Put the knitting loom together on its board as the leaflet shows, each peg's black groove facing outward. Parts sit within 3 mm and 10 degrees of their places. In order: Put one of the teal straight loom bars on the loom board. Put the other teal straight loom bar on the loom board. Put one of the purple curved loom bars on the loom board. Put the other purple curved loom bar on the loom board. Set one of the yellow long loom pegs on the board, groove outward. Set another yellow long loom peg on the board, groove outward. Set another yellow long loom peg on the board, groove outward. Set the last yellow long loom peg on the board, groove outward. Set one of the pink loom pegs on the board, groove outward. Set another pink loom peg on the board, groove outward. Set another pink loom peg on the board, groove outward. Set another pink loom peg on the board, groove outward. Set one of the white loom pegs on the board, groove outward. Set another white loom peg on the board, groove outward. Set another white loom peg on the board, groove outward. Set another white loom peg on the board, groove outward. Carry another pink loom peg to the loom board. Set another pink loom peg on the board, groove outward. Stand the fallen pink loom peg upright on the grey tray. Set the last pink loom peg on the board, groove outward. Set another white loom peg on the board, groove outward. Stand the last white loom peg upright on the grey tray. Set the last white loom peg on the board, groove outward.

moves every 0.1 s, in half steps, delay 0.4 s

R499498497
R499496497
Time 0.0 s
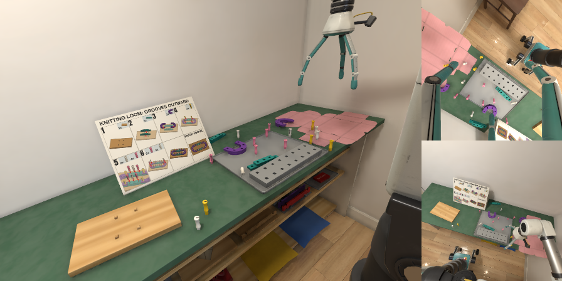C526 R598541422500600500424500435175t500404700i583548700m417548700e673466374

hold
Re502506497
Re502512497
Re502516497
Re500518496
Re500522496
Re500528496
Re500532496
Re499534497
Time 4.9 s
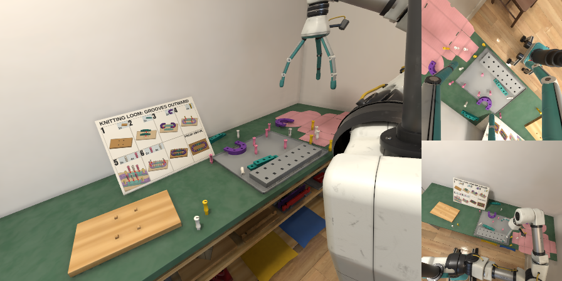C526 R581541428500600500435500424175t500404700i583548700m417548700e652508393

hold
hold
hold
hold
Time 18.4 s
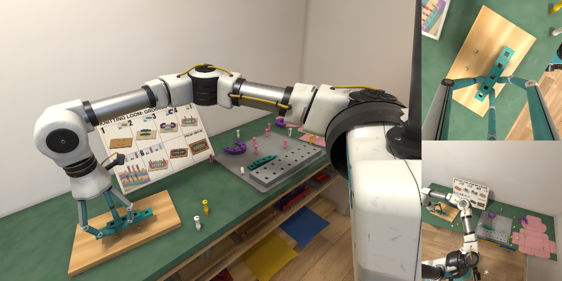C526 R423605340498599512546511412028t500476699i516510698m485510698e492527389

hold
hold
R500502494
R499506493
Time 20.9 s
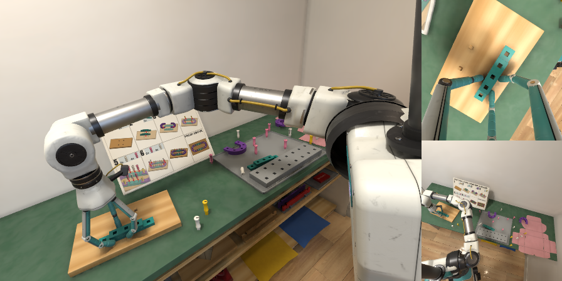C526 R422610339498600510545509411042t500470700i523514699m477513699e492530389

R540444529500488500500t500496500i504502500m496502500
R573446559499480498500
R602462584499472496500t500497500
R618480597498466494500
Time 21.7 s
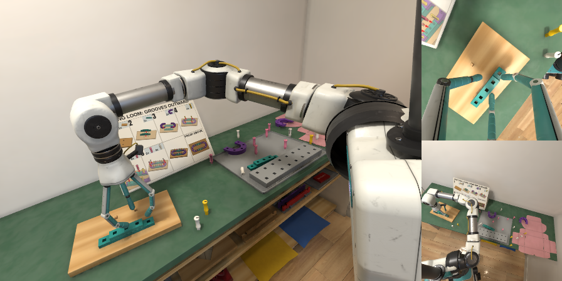C526 R438601352497600508559508420052t500467700i528516700m472516699e505524406

R625498599498464494500
R623500600498464494500
R625498599499464496500
R625498599499464496500e664524553
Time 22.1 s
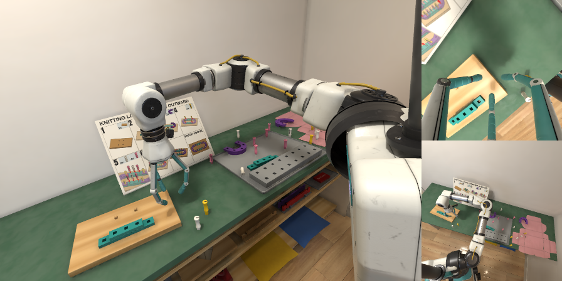C526 R460600369498600506575506434052t500467700i528516700m472516699e527525425

R625498599497464497500
R625498599496464495500
R623498600497464497500
R623496600499464496500
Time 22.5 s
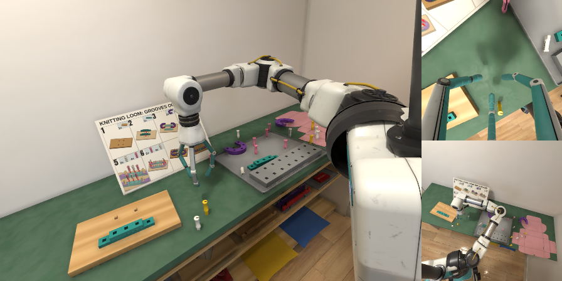C526 R481600387498600504588504452052t500467700i528516700m472516699e554529437

R622498599499464496500
R619502596497466497500
R600516578497472497500
R571530553499480498500
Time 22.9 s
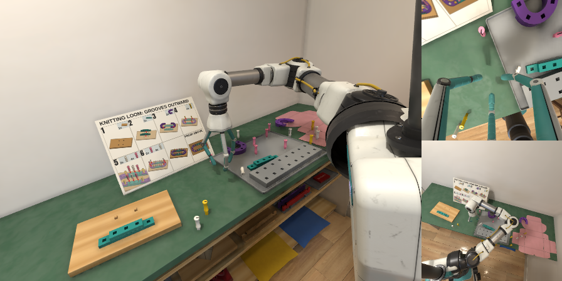C526 R503600405498600502596502472052t500467700i528516700m472516699e585536440

R537532526502488499500
R513522510
R504506502
hold
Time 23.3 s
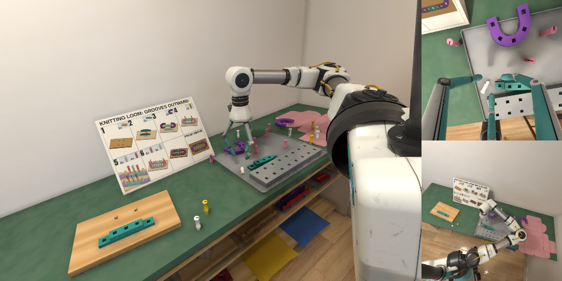C526 R520602418499600500599501488052t500467700i528516700m472516699e605541436

hold
R500498497
R499502496
R499506496
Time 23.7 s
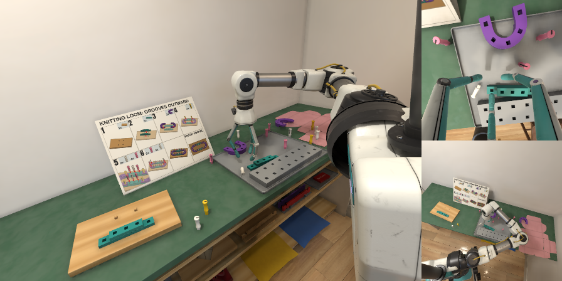C526 R523606421500600500600500492052t500467700i528516700m472516699e611543434

R500510494
R500512494
R500512494
R499512496
R499512496
R499510496
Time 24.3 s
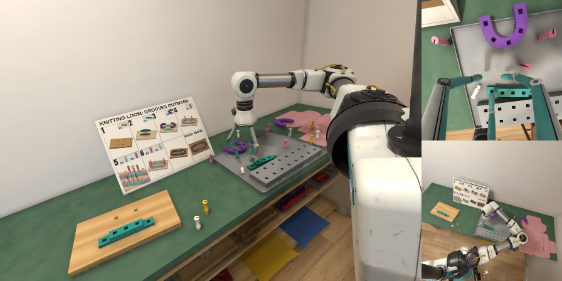C526 R523608421500600500600500492052t500467700i528516700m472516699e610543434

R499510496
R500508497
R500508497
R502506496
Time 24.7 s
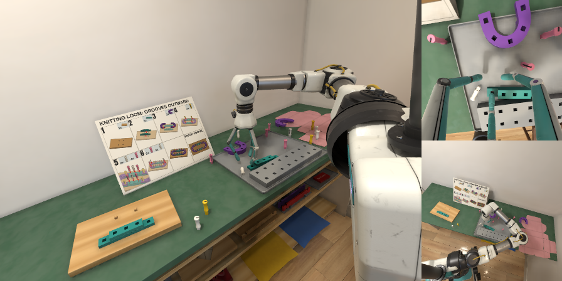C526 R523610420500600500600500492052t500467700i528516700m472516699e610544434

R502506496
R500506497
R500498497
Rm499501501
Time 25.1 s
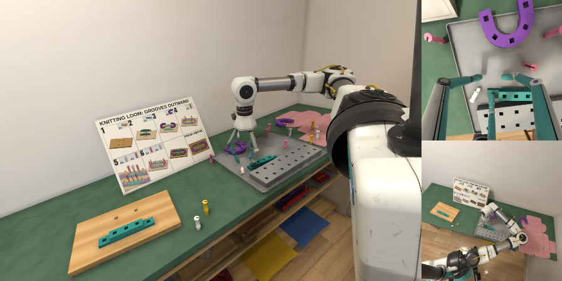C526 R523612420500600500600500492052t500467700i528516700m472516699e610544434

Rm499501502
hold
hold
Rm498501501
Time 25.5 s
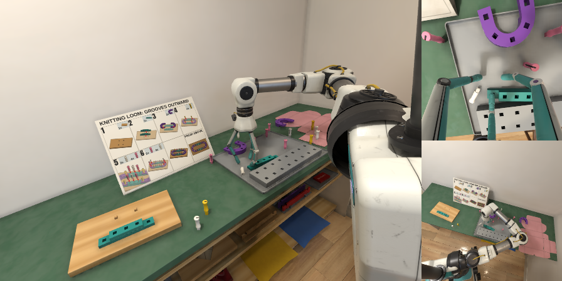C526 R523612420500600500600500492051t500467700i528516700m473516699e610544434

hold
R498500504
R494500515
R491500523m498501501
R490500529
R490502532m501499500
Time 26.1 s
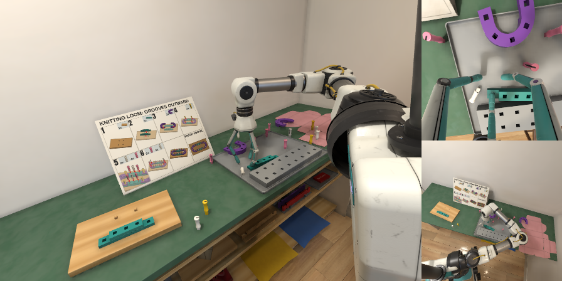C526 R523612420500600500600500492051t500467700i528516700m473516700e610544434

R490500532m502499500
R492490525m503499500
R499472514502502499500t500499500i501501500m502500500
R523464499502512499500t500495500i504503500m498502500
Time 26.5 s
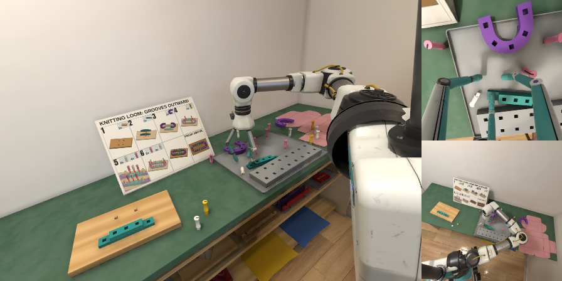C526 R521612425500600500600500492054t500467700i528516700m469517700e609544435

R554466486501528502500
R574478479501536502500
R577486477500538500500
R555490482499528498500i501500500m499500499
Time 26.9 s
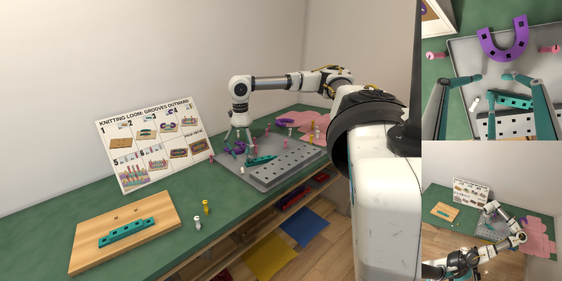C526 R521609428500600500600500490055t500466700i529517700m471517700e609544435

hold
hold
hold
R497512490502496499500t500501500i499499500m501500500
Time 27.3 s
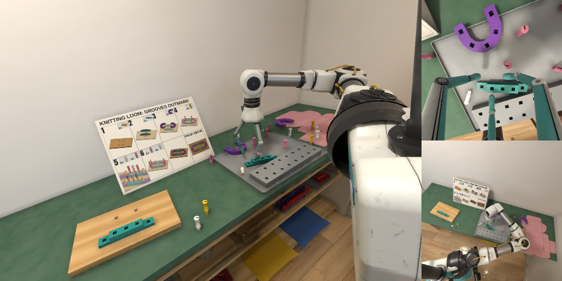C526 R532606426500600500596501472061t500463700i532519700m468519700e619545431

R497526484500494500500t500505500i496498500m504498500
R497538484500494500500
R498540491t500502500
R499530496t500506498i491495498m508495498
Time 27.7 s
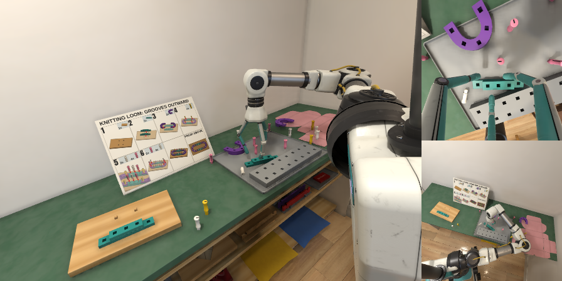C526 R534606425500600500595500468062t500463700i532519700m468519699e622546429

R500514497t500501500i499499500m501499500
hold
Rt500500501i500500501m500500501
Rt500508500i496498500m506497500
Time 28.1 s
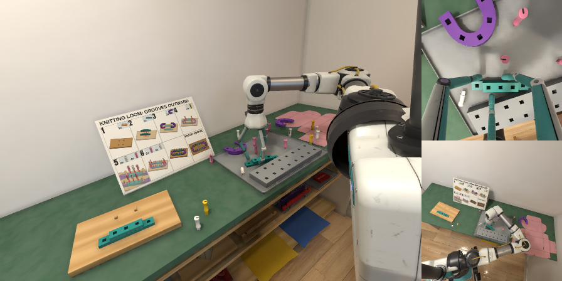C526 R533613423500600500596499470050t500468699i527516699m473516699e622546429

Rt500505500m508495500
Rt500505500i496497500m504498500
Rt500504500i496497500m499500500
Rt500501500i499500500m501500500
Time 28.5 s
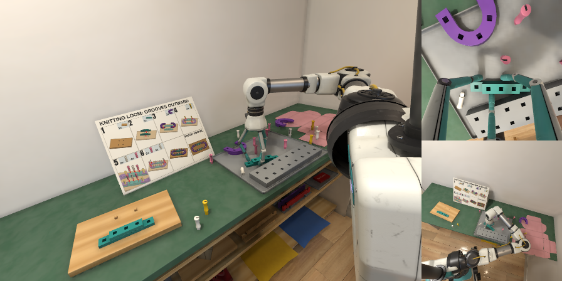C526 R533614423500600500596500470047t500470699i526515700m474515699e622546429

Rt500503498i495498498m507496498
Rt500505498i493496497m510494497
Rt500504499i495498498m507496498
Ri495499499m508495498
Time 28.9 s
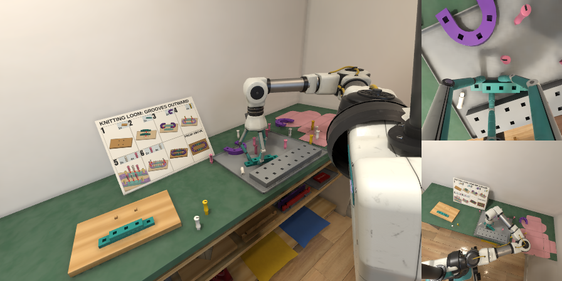C526 R533614423500600500596500470036t500477700i521511699m478513699e622546429

Rt500504499m509494497
Ri495500499m509494498
hold
Ri494499499
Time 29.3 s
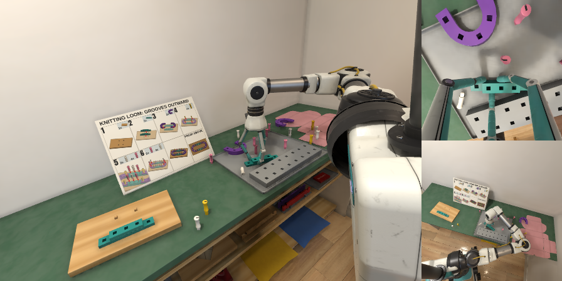C526 R533614423500600500596500470032t500478699i519510698m479512699e622546429

R500494497t500504499m510493497
R495474494
R483452489t500505499i494500499
R446444470501496502500i493500499
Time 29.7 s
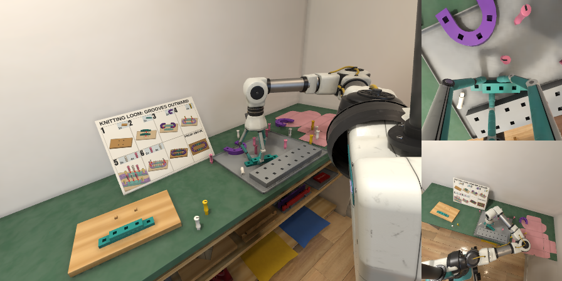C526 R533614423500600500596500470032t500478698i519510698m480512699e622546429

R409452451502494499500i493500498m511492496
R379468434500494500500e359470550
R367482429500494500500i493499498m512492496e346468543
R365488426500494500500t500505499i493496498m512494497e341466532
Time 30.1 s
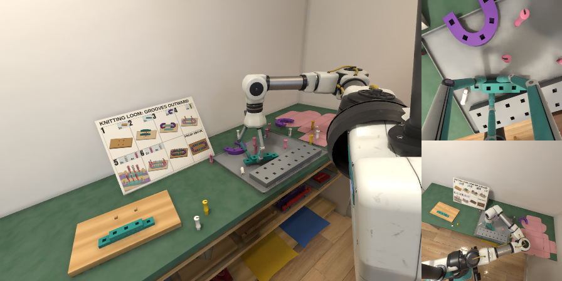C526 R530608421500600500596500471031t500479698i518510699m479512699e618545431

R363492424500492500500
R362494423500492500500t500506498m512493496
R362494423501492502500i492499498m511491496
R363494424500494503500i492500498
